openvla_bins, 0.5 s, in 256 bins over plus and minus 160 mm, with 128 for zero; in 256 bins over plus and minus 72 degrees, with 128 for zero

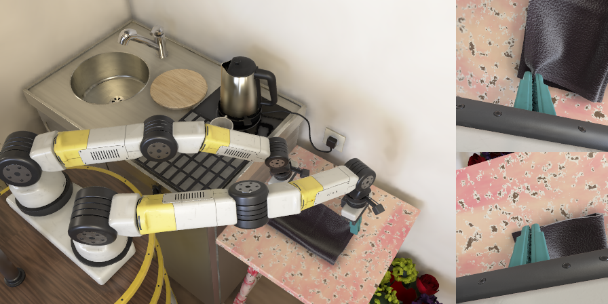R 415 250 1470, 16 71 69, -62 61 -49, 3. L 214 142 1563, 27 53 80, -58 75 -31, 4. Camera 2089, -1 -64 -77

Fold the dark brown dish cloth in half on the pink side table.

128 129 127 128 128 128 1 128 128 128 129 128 127 0
